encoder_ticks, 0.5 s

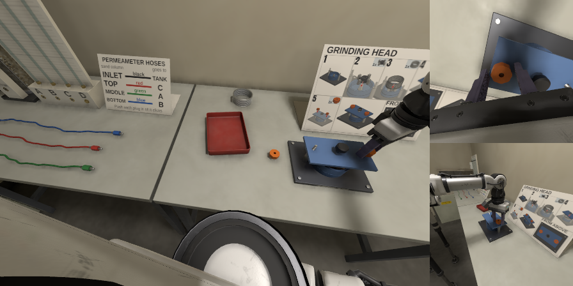R joints 89 111 -88 96 111 -90 148, 642 -324 101, 0 0 -100, -63 78 0, 46. Torso joints 506. Base. Camera 242 22 491, 59 18 -78, 29 -96 0
3061,3308,1042,3138,3311,1029,3733,46,506,0,0,2048

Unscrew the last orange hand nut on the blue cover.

3061,3304,1045,3139,3307,1026,3712,0,506,0,0,2048
